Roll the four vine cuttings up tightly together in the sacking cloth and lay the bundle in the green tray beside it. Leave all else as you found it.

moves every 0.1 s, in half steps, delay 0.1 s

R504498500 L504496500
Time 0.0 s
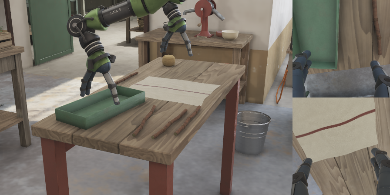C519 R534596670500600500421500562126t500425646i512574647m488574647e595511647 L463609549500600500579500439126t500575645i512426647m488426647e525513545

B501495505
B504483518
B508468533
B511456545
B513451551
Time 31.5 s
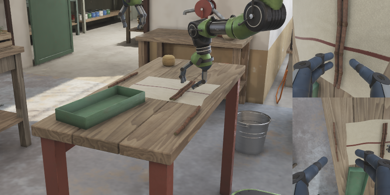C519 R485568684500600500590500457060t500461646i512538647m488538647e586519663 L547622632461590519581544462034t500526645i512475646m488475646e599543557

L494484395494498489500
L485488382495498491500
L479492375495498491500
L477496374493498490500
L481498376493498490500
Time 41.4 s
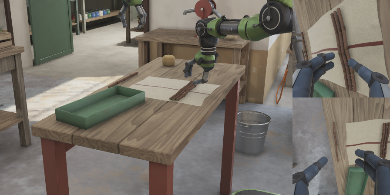C519 R485568684500600500590500457060t500461646i512538647m488538647e586519663 L549616631463578551550563441029t500524645i512478647m488477647e609543542

L498478475509546515500
L498478475506546516500
L497480477505546518500
L496480479505548518500t500501500i500499500
L496482479505548518500
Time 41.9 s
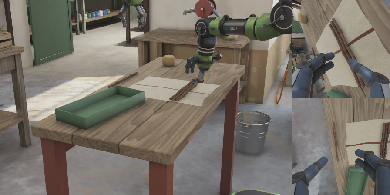C519 R485568684500600500590500457060t500461646i512538647m488538647e586519663 L548612626475571566521570432031t500525645i512477647m488477647e615541537

L496484479503548519500
L496490479502546521500
L496494479500546520500m500499500
L496498479500546520500
L496498479498546519500
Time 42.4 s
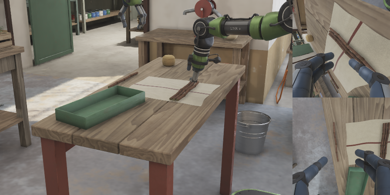C519 R485568684500600500590500457060t500461646i512538647m488538647e586519663 L547610622490568573489572432032t500525645i512476647m488476647e619541537

L496500479497546521500
L496498481495546522500t500501500i500499500m500499500
L496498481495546522500
L497498481495544522500
L497498481495544522500
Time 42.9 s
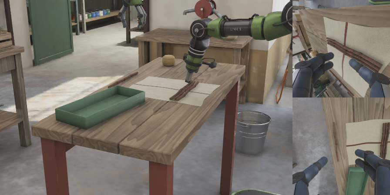C519 R485568684500600500590500457060t500461646i512538647m488538647e586519663 L546610618504569572457566439034t500526645i512475647m488475647e621541539

L497498481492544523500i500499500
L497498481491544525500
L497498481489544524500
L498498479489544524500
L498498479489544524500t500501500m500499500
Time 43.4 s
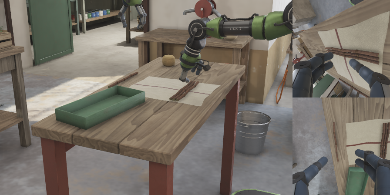C519 R485568684500600500590500457060t500461646i512538647m488538647e586519663 L546609614515575565430554454035t500526645i512474647m488475647e622540539

L498498479487542525500
L498498479487542525500
L499498482485542524500
L498498484485540524500t500501500i500499500
L498498484484540526500
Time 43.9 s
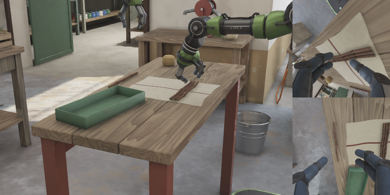C519 R485568684500600500590500457060t500461646i512538647m488538647e586519663 L545609610519584551410535476036t500527645i512474647m488474647e622540539

L499498482484540526500
L499498482482540525500
L501498483482540527500i500499500m500499500
L499498482480538526500
L501498483480538526500
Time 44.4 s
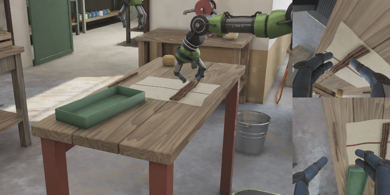C519 R485568684500600500590500457060t500461646i512538647m488538647e586519663 L545609606515593534401517500038t500528645i512473647m488474647e623540537

L499498482480538526500m500499499
L501498483480538526500t500501500
L501498483477536527500
L500498485477536527500
L500498485478534525500
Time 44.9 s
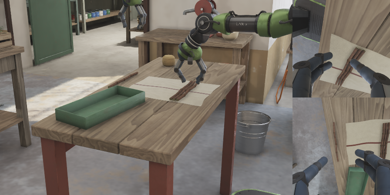C519 R485568684500600500590500457060t500461646i512538647m488538647e586519663 L544610602504599516403500525039t500529645i512473647m488473646e624539533

L501500487480530524500m500499500
L503500488482524521500
L502500490486518516500
L502498495491512509500
Li500499500
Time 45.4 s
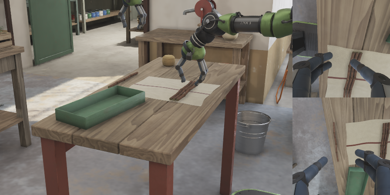C519 R485568684500600500590500457060t500461646i512538647m488538647e586519663 L544610599494600505409492540039t500529645i512473647m488472646e625538530

hold
hold
hold
R503500499
R503504499e497504501 L503498499e500506500
R503510499e497510501 Le500512500
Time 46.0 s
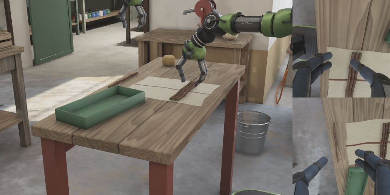C519 R485568684500600500590500457060t500461646i512538647m488538647e586519663 L544609599493600504410492542040t500529645i512472647m488472646e625538530

R503516499e497516501 Le501518498
R502520501e497522501 Le501522498
R502526501e497526501 Le501528498
R502532501e497532501 Le501532498
R503536499e497536501 Le501538498
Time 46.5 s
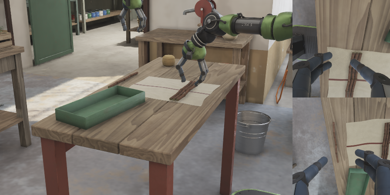C519 R485574684500600500590500457060t500461646i512538647m488538647e586524663 L544609599493600504410492542040t500529645i512472647m488472646e625542529

R503540499e498540499 Le501542498
R503544499e498546499 Le501546498
R504548502e497548501 Le500550500
R504550502e497552501 L502498501e500552500
R502552501e497552501 Le497554501
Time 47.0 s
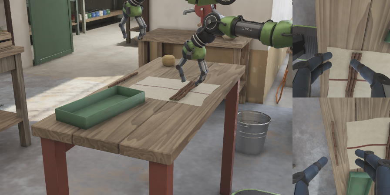C519 R485583684500600500590500457060t500461646i512538647m488538647e586534663 L544609599493600504410492542040t500529645i512472647m488472646e626552528

R503554499e498552499 Le497556501
R503556499e498552499 Le497556503
R503558499e498552499 Le496556505
R503560499e498552499 Le495556506
R502558501e498552499 Le493558506
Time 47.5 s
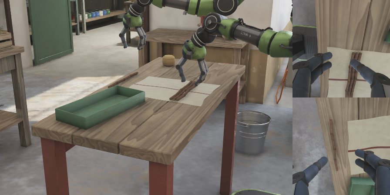C519 R485595684500600500590499457060t500461646i512538647m488538647e586545663 L544609599492600504410491542040t500529645i512472647m488472646e626563529

R502556501e498554499 Le492558508
R502554501e497554501 Le491560509
R502554501e498554499 Le489560510
R503552499e498554499 Le488560512
R503548499e498552499 Le488560512
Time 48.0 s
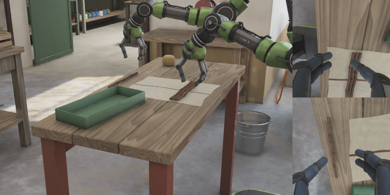C519 R485607684500600500590500457060t500461646i512538647m488538647e586556663 L544609599493600504410492542040t500529645i512472647m488472646e624575530

R503544499e498552499 Le485560513
R502540501e497550501 Le485560515
R502536501e497544501 L503500499e485554515
R502530501e497536501 Le487544514
R503524499e497528501 Le489534510
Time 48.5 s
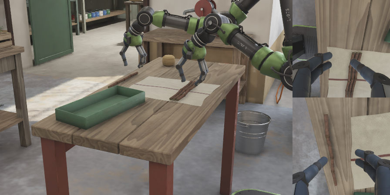C519 R485615684500600500590500457060t500461646i512538647m488538647e586566663 L544609599492600504410491542040t500529645i512472647m488472646e622586532

R503520499e498520499
R503514499e498514499 L502502501
R503510499
hold
hold
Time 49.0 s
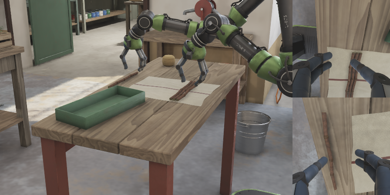C519 R485618684500600500590500457060t500461646i512538647m488538647e586569663 L544610599493600504410492542040t500529645i512472647m488472646e621589533

hold
hold
R483506495t500501500
R464514488501500503500t500506499i500495499m500495499
R452522485503500503500t500503500i500497500m500497500
R454530486t500505500i500492500m500492500
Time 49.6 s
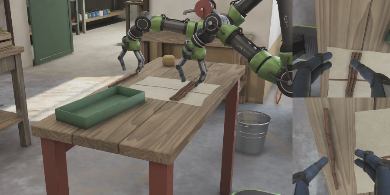C519 R480620682500600500590500457054t500465645i512536646m488536646e582565662 L544610599493600504410492542040t500529645i512472647m488472646e621589533

R463540490t500505500i500495500m500495500
R472546494501502503500t500505500i500495500m500495500
R485536495t500505500i500495500m500495500
R493520497t500505499
Rt500512497i500490498m500490498
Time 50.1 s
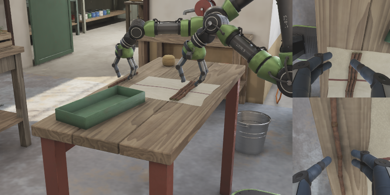C519 R474628681499600501590501456038t500472645i512528646m488528646e575558662 L544610599493600504410492542040t500529645i512472647m488472646e621589533

Rt500503500i500498500m500498500
Rt500498501i500501500m500501500
Ri500503501m500503501
R502500501t500499501i500500501m500500501
R502504501
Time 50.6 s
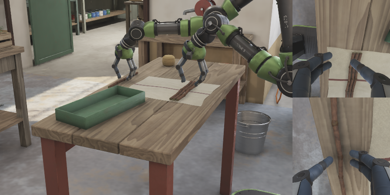C519 R474628681498600501590502456036t500473645i512526647m488526647e575558662 L544610599493600504410492542040t500529645i512472647m488472646e621589533

R502508501499500497500t500501500i500499500m500499500
R503510499t500505499i500496499m500496499
R503506499499500497500t500502500i500497500m500497500
Rt500504499i500497499m500497499
Rt500500501i500499500m500499500
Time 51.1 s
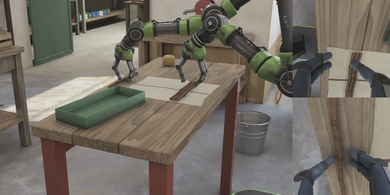C519 R474630680500600500590500456028t500477645i512522646m488522646e574556662 L544610599493600504410492542040t500529645i512472647m488472646e621589533

L503498499
Rt500499500
R503500499t500504499i500497500m500497500
Rt500504500i500498501m500498501
Rt500503500i500499500m500499500
Rt500506498i500496499m500496499
Rt500502500i500498500m500498500
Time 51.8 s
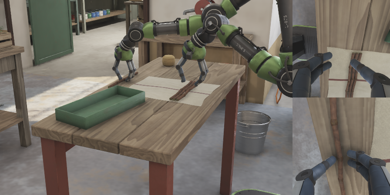C519 R474630680500600500590500456023t500480645i512521647m488521647e574556662 L544610599493600504410492542040t500529645i512472647m488472646e621589533

Rt500504499i500496499m500496499
R504498502t500501501i500496500m500496500
Rt500501500i500498500m500498500
Rt500500501i500499501m500499501
Rt500502500i500499500m500499500
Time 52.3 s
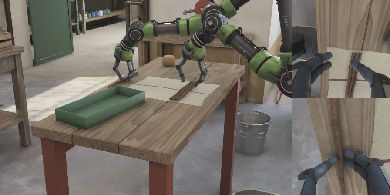C519 R474630681500600500590500456015t500484645i512516646m488516646e574556662 L544610599493600504410492542040t500529645i512472647m488472646e621589533

Rt500506498i500496499m500496499
Rt500504500i500495500m500495500
Rt500501501
Rt500500501i500499500m500499500
Rt500505497i500497498m500497498
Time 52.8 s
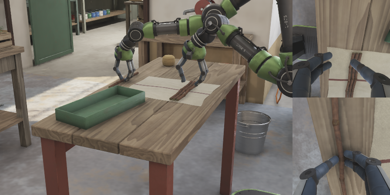C519 R474630681500600500590500456011t500485646i512514647m488514647e574556662 L544610599493600504410492542040t500529645i512472647m488472646e621589533

Rt500510495i500495497m500495497
Ri500494497m500494497
Ri500493498m500493498
hold
hold
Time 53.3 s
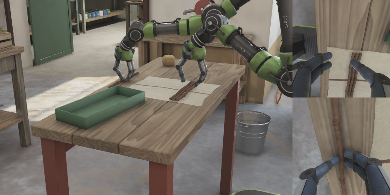C519 R474630681500600500590500456009t500488644i512514646m488514646e574556662 L544610599493600504410492542040t500529645i512472647m488472646e621589533

R508480497i500492497
R515464491501498503500
R527454484
R542456475502500505500
R565460463
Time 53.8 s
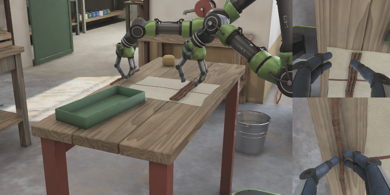C519 R477624678498600501590502457009t500487644i512514646m488514646e580564660 L544610599493600504410492542040t500529645i512472647m488472646e621589533

R584464450501500503500
R600470437
R612476431501498503500
R616482431
R615488433502500501500
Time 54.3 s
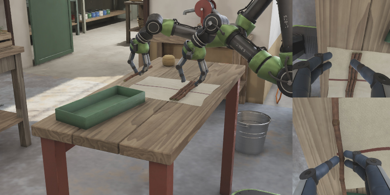C519 R497619667496600502590505457009t500487644i512514646m488514646e600580655 L544610599493600504410492542040t500529645i512472647m488472646e621589533

R612494436
R611498438499500497500
R609502437
R607506436498500495500
R605508435
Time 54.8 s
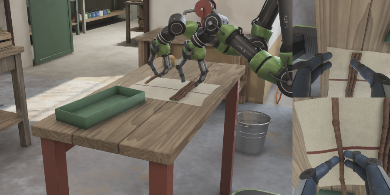C519 R519618654496600502590505457009t500487644i512514646m488514646e619589651 L544610599493600504410492542040t500529645i512472647m488472646e621589534

R605508435498500495500
R596510442
R585512452498500495500
R566522464
R551528474498500495500
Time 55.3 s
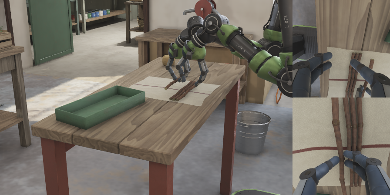C519 R538621643499600501590502457009t500488644i512514646m488514646e635592650 L544610599493600504410492542040t500529645i512472647m488472646e621589534

R531524483
hold
hold
hold
hold
R504504500
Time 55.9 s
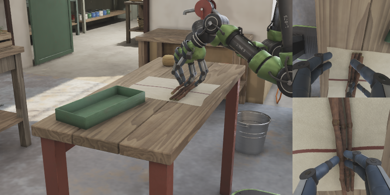C519 R542624641500600501590500457009t500488644i512514646m488514646e638593650 L544610599493600504410492542040t500529645i512472647m488472646e621589534

R504510500
R504512500t500508497m500492497
R504512500t500506498i500494498m500494498
Rt500502499i500498499m500498499
Rt500499500i500501500m500501500
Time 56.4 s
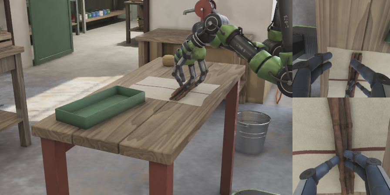C519 R542626641500600501590500457009t500487644i512514646m488514646e639593651 L544610599493600504410492542040t500529645i512472647m488472646e621589534

Rt500498500i500502500m500502500
R503500499t500498500i500502500m500502500
hold
Rt500496500i500504500m500504500
Rt500494500i500506500m500506500
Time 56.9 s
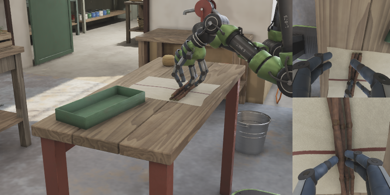C519 R542626641500600501590500457015t500484644i512517646m488516646e639593651 L544610599493600504410492542040t500529645i512472647m488472646e621589534

R503496499t500494501
hold
Rt500497501
hold
hold
R505486502t500498500i500501500m500502500 L506506507
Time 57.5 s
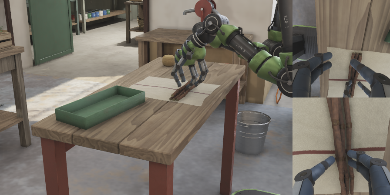C519 R542626641500600501590500457027t500477646i512522646m488521646e639593651 L544610599493600504410492542040t500529645i512472647m488472646e621589534

R512472503499500502500t500497500i500503500m500503500 L510512513498500499500i500501499m500501500
R525468507 L515522524
R542470510501500503500t500498500m500502500 L521530531496500498500t500499500i500501500m500500501
R561480516 L527536538497500497500m500501500
R574486520t500499500i500502500m500502500 L528540541497500497500
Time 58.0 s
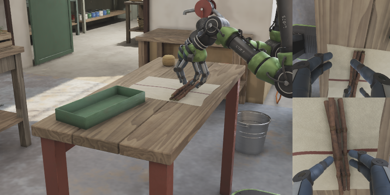C519 R548621642499600501590501457033t500474646i512525646m488525646e644593652 L546614604494600502410493542039t500528645i512473647m488472647e618590533

R585492525t500499500 L528540541497500497500
R587498526i500501500m500501500 L527540538497500497500i500501500
R583510524502500501500 L528542536t500499500m500501500
R574524520 L524542535499500497500
R559532515 L520536529
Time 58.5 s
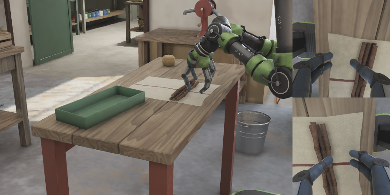C519 R566622648498600501590502457036t500473646i512526646m488526647e661592655 L552624612496600500409496542037t500527645i512474647m488474646e613590533

R542532510 L516528523
R524522504 L510516513501500498500
R513512501499500502500
hold
L502500501
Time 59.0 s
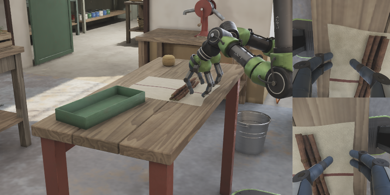C519 R570626649498600501590503457036t500473646i512526646m488526647e669591657 L553627615497600500409497542036t500527645i512474647m488474646e612591533

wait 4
R500500500
R498500499
hold
hold
hold
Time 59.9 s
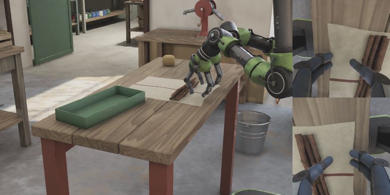C519 R569626649498600501590503457036t500473646i512526646m488526647e669591657 L554627615497600501409497542036t500527645i512474647m488474646e612591533

R503506499501500498500 L498506499
R505512498 L496514498499500497500
R506516496 L496516500
R506516496 L497514501
R505512498 L499510502
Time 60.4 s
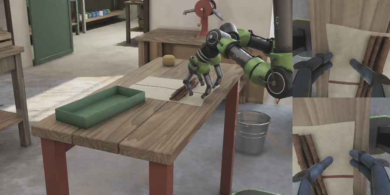C519 R570628648498600501590502457036t500473646i512526646m488526647e669591657 L553629615498600500409498542036t500527645i512474647m488474646e612591534

R503508499
hold
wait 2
L500500500
R502500501 L500502500
R502502501 L501504498
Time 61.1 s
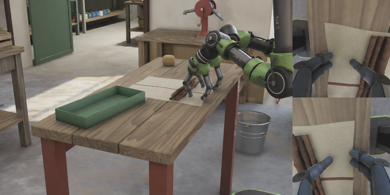C519 R570630648498600501590502457036t500473646i512526646m488526647e669591657 L553630615498600500409498542036t500527645i512474647m488474646e612591534

R502504501 L501504498
R501506498 L501506498
R501506498 L502506501
R501506498t500501500 L502506501
R500506500t500504499i500498500m500497500 L500506500t500496499i500504499m500503499
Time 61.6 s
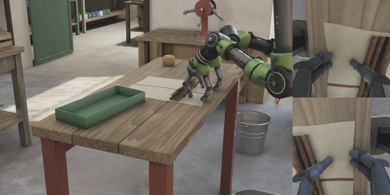C519 R570630648498600501590502457035t500474646i512525646m488525646e670591657 L553631615498600500409498542036t500527645i512474646m488474646e612591534

R497506501t500504500 L497506501t500497500i500503500m500503500
R495504502t500504499m500498500 L495504502t500497499i500502500m500501500
R494504504t500508498i500494499m500494499 L495504502t500494498i500505499m500505499
R494504504t500502501i500498501m500498501 L495504502t500497501i500503501m500503501
R494504504t500502501i500497501m500497501 L495504502t500497501i500503501m500503501
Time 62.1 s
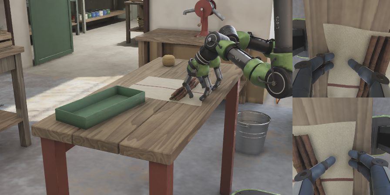C519 R569630649499600501590502457023t500481644i512521646m488521646e669591657 L552631615498600500409499542025t500521644i512479645m488478645e612591535

R495502502i500497501m500497501 L495502502t500498501i500502501m500502501
R495504502t500503500i500496500m500496500 L494504504t500496501i500504501m500504501
R495504502i500496500m500496500 L492504503t500497500
R494504504t500505499 Lt500496500i500504500m500504500
Rt500510496i500493498m500493498 L495506502t500498500i500501500m500501500
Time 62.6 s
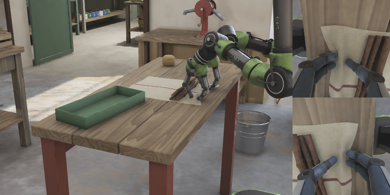C519 R568630649498600501590502457017t500483645i512517646m488517646e668591656 L551631616498600500409499542017t500517646i512483646m488483646e612591536

R497504503t500515493i500489496m500489496 L495504502t500492497i500505498m500505498
R497504503t500514494i500489496m500489496 L495504502t500487495i500509497m500509497
R495502502 L495504502t500485493i500511496m500511496
R495502502t500505499i500496499m500495499 L495502502i500509497m500509497
R495502502i500496499 L495500502t500494497i500506498m500506498
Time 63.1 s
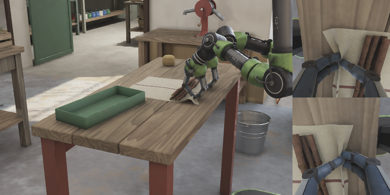C519 R567631650498600501590502457000t500496640i512508643m488508643e667592656 L549632617498600500409499542000t500504641i512491643m488491643e611592537

R497504503 L496502500
R497506503t500505498i500495499m500494498 L496504500t500494498m500505499
Ri500494499 L497506501i500505499
R497504501
Rt500506498 Li500506498m500506498
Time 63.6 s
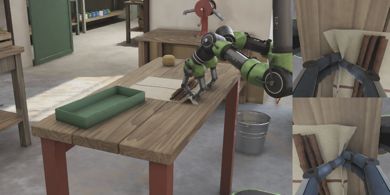C519 R566631650498600501590502457000t500496641i512508644m488508644e666592656 L549632617498600500409498542000t500504641i512492644m488492644e611592537

Rm500494498 Lt500493497
hold
Rt500507497i500494498m500493498
Li500507498
hold
R499502502499500497500 L497502501501500498500
R497494503498500495500 L497496501500502496500
R491484505497500492500i500493498 L494486504497502492500
R486472507494500489500m500492497 L491476505495500487500m500506498
